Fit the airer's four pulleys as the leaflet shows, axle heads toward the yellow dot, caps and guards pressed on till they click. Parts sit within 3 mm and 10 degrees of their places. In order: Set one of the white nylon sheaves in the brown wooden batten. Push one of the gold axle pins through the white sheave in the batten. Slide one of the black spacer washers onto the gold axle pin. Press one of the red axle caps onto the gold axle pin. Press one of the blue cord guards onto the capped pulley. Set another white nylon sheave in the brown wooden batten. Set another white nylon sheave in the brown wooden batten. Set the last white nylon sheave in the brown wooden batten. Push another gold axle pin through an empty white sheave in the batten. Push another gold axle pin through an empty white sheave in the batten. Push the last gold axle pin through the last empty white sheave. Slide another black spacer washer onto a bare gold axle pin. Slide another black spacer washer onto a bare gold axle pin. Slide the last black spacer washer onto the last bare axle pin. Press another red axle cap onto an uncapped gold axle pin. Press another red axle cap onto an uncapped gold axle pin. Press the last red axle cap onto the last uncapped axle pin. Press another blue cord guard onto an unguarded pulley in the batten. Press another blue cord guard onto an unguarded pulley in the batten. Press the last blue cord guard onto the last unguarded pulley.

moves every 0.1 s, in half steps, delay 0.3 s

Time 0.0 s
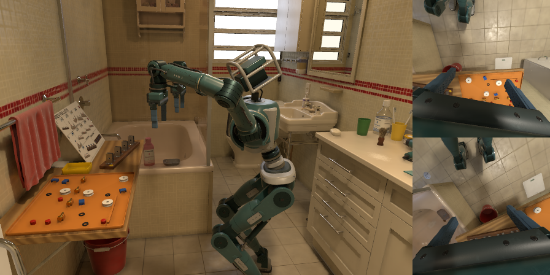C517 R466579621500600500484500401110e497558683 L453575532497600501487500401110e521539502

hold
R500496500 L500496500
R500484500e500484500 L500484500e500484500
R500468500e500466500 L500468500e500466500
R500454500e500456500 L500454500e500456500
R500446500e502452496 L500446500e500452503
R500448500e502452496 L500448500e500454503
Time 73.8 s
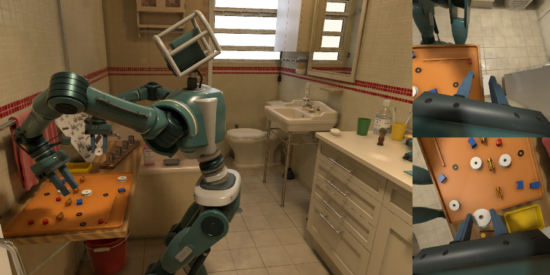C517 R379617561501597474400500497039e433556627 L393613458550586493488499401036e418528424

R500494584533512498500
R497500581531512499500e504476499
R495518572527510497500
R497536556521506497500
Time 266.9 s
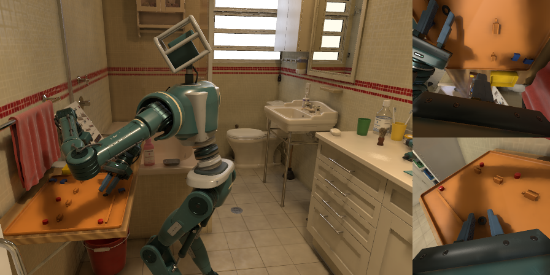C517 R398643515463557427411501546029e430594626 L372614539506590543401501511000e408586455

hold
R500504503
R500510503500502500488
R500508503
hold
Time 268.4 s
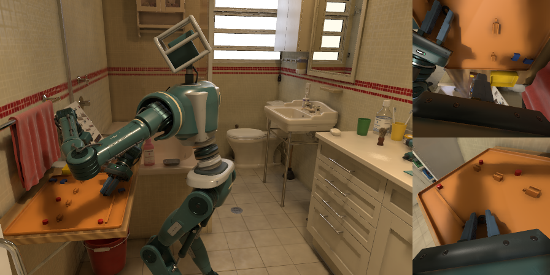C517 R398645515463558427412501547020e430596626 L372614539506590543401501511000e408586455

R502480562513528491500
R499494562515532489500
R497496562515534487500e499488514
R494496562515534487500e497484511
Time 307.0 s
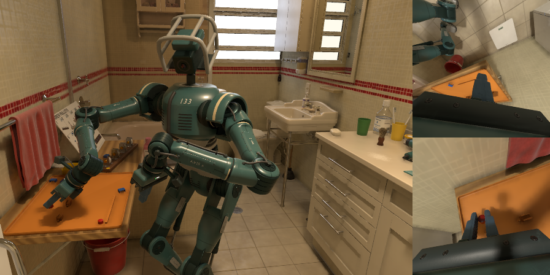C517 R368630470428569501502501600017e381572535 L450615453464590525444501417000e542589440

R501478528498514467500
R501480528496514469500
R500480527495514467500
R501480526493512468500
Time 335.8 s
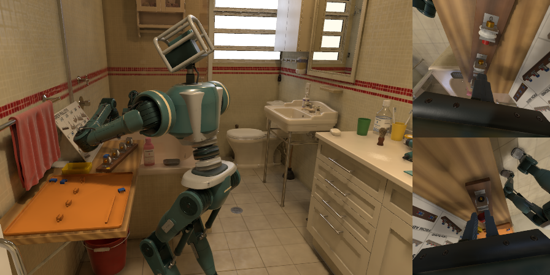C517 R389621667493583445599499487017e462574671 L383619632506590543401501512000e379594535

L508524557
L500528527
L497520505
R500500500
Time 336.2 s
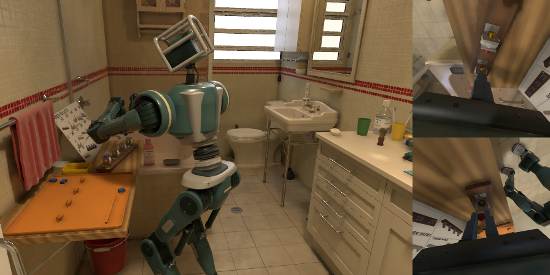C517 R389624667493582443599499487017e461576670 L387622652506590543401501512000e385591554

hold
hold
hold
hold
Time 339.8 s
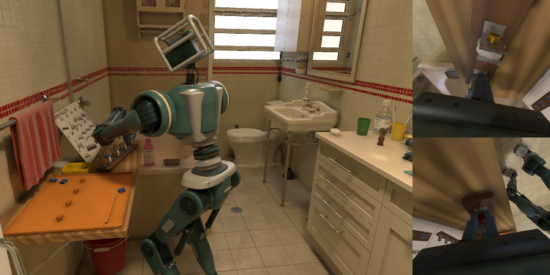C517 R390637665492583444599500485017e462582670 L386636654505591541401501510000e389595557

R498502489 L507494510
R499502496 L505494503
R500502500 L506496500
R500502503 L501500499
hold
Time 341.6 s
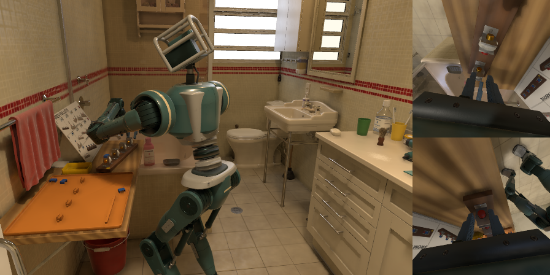C517 R390632667493582443599499487032e461579669 L385622648503591542400501504028e384592552

R575478467520492498500 L466506420490466498500
R582484459521490497500 L465508416490464498500
R584484456523490498500 L466510415489464497500
R583484458523490498500 L466510415490464495500
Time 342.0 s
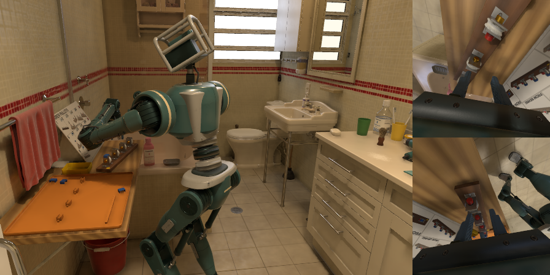C517 R399621664495587450600500490037e474576680 L378622631494593536402501480045e380593539

R580486460523490498500 L468508416490462495500
R568488468517492498503 L468508416490462495500
R551490479511494498500 L466510415492464494500
R528494489507496499495 L466510415492464494500
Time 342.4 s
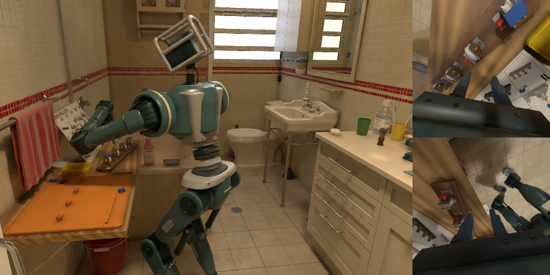C517 R416617655498594466600501497037e490573687 L370624613487595527411501454045e377595526

L466508415492464494500
L468510416493464493500
L468514413493462493500e506488435
L469514415495462491500
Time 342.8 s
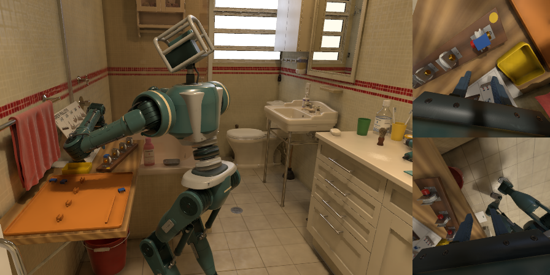C517 R427615650500597476600500501038e496571689 L363626594485597517427501431045e377595513

L470510419495464491500
L468508419495464491500
L465508413495464491500
L466508412496464490500
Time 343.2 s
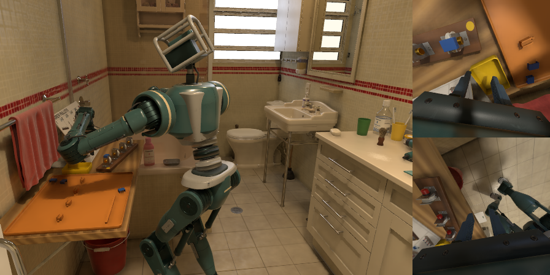C517 R427615650500597476600500501034e496570689 L356629576487599509449501414045e379593500

R501500499 L466510412496462490500
L472522423498466491500
L478540439499474493500
L487546461499484496500
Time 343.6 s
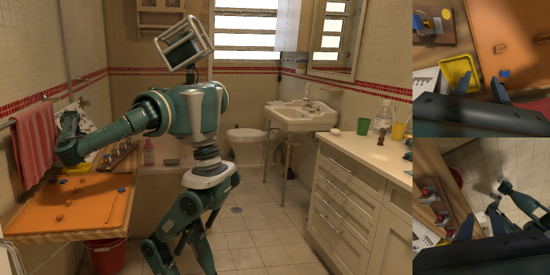C517 R427615650500597476600500501034e496571689 L348630557492600503474501403045e382590488

L494536484499492499500
L497522497
L500512500
hold
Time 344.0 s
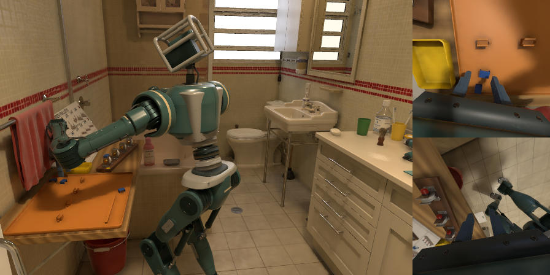C517 R427615650500597476600500501034e496571689 L343638543497600501494501400045e386589480

L500502500
hold
hold
hold
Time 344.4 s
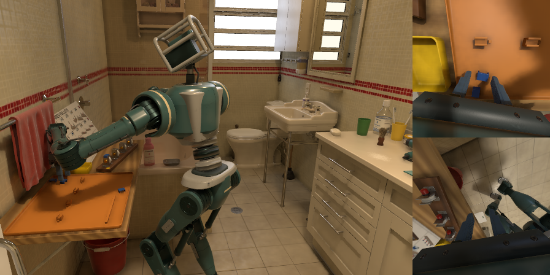C517 R427615650500597476600500501034e496571689 L343641543497600501495501400045e386590480

L497508497500498500500
L495516494500496500500
L496522496
L496522498
hold
L500504500
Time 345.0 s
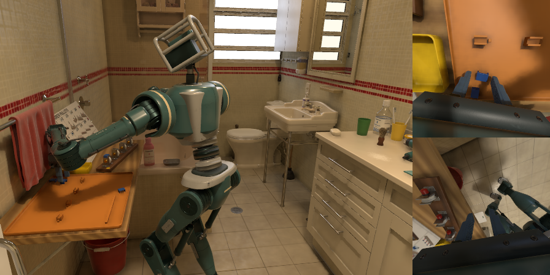C517 R427615650500597476600500501034e496571689 L343643542497600501496501400045e386591480

hold
L500500500500498500472
hold
L500500500500500500500
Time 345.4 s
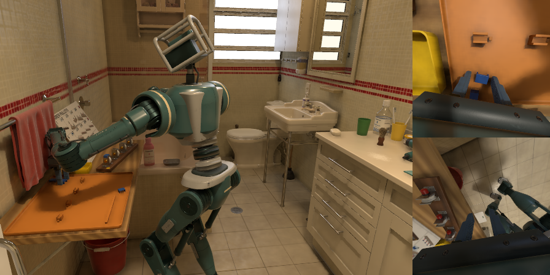C517 R427615650500597476600500501034e496571689 L342646542497600501496501400045e387592480

hold
hold
hold
hold
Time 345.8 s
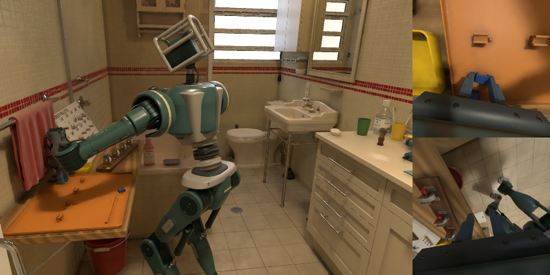C517 R427615650500597476600500501034e496571689 L342646542497600501497501400026e387592480

hold
L500486500
L501470501
L507448510501500501500
L517438525503502500500
L530446551504502499500
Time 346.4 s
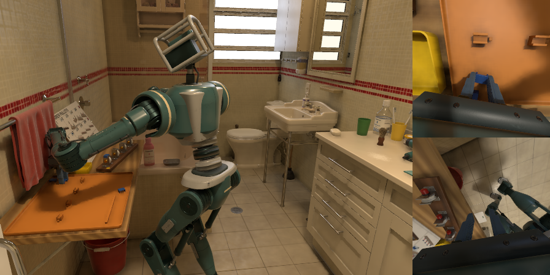C517 R427615650500597476600500501034e496571689 L342645542497600501497500400026e387591480

L543464577507502499500
L549474588510502499500e483514544
L552478588510504499500e483514547
L549478588510504499500
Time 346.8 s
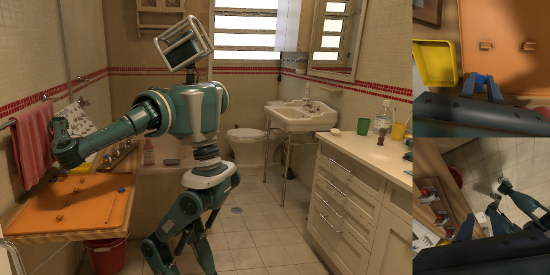C517 R427615650500597476600500501034e496571689 L346633548497600503496503400026e385590482

L548480589510502499500
L552478591510502499500
L555478588509504498500
L553476589511504498500e484492563
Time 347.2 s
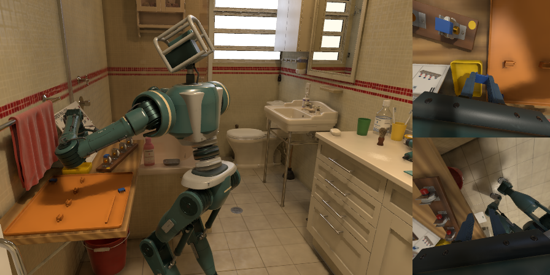C517 R427615650500597476600500501034e496571689 L356628566497600509494509401026e381593493

L550476592510502499500e484486566
L550476592510502499500
L548480589510504499500
L541498576510502499500
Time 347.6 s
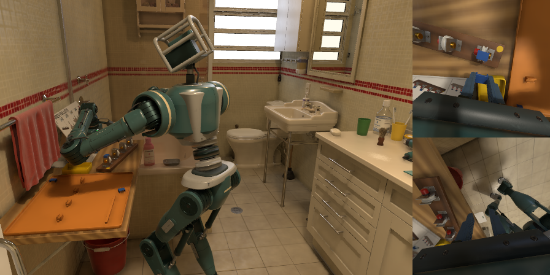C517 R427615650500597476600500501034e496571689 L367623586498599516492516402026e378595507

L534520558507502499500
L521532535
L508532512
L501522501
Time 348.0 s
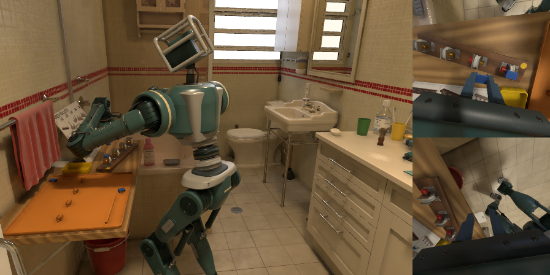C517 R427615650500597476600500501034e496571689 L377620604499597523490523403026e377595522

L499508499
hold
hold
hold
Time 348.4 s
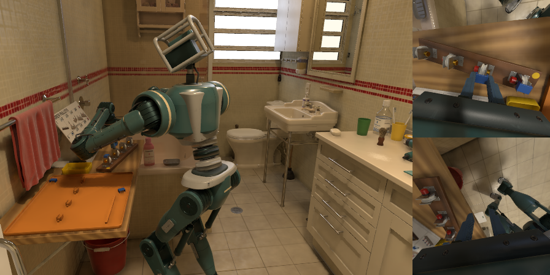C517 R427615650500597476600500501034e496571689 L380626609500597525490524404026e379599525

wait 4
L500508500
L501514501500498500500
L501514501
L500510503
L498508504497500500500
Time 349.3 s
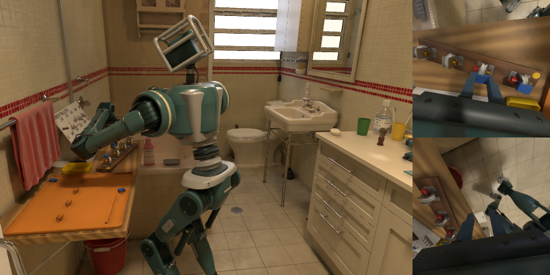C517 R427615650500597476600500501034e496571689 L380627608500597525490524404026e379599525

L500506506493500501500
L501502504483500502500
L500502503473500503500
L500500503471500504500e492466548
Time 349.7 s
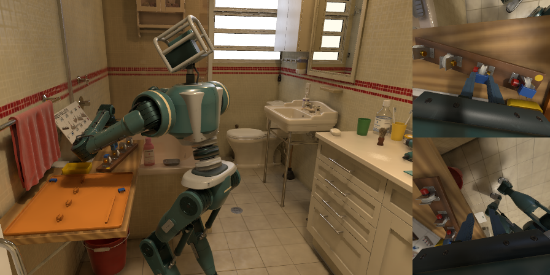C517 R427615650500597476600500501034e496571689 L380629609500597524491524403026e380600525

L500502503476500503500e490460536
L500504500487500501500
L501508499496500501500e494484503
hold
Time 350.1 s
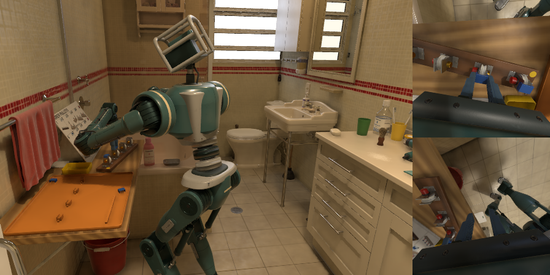C517 R427615650500597476600500501034e496571689 L380630610498600507490507401026e379596534

hold
hold
L500506500
L497512500
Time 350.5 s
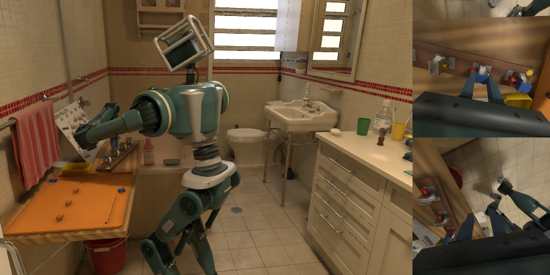C517 R427615650500597476600500501034e496571689 L380631610496600501490500400026e378591536

L499512501
L499512501
hold
hold
hold
